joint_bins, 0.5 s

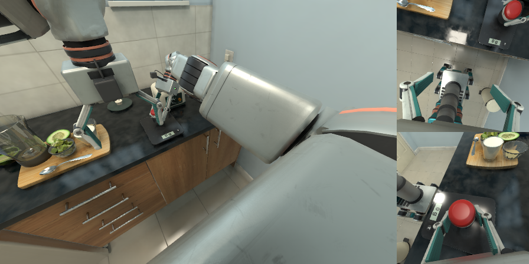R joints 97 -10 123 34 41 132 1, 675 -172 73, -25 60 -76, 92 38 0, 61. L joints 111 6 -82 95 -111 121 -130, 417 -35 233, 0 0 -100, 0 -100 0, 144. Torso joints 295. Camera 114 -45 485, 59 -39 -71, -55 -83 0

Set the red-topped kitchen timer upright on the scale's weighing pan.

120 130 127 123 135 120 132 91 128 128 128 128 128 128 128 255 128
